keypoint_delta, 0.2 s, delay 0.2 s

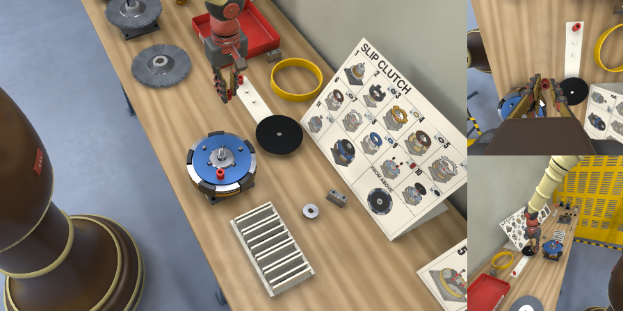R -19 799 711, 1 100 0, 89 -1 45, 18. Base. Camera 962, 0 84 54, 100 0 0

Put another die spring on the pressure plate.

R471493432504499500495500496 B500500500
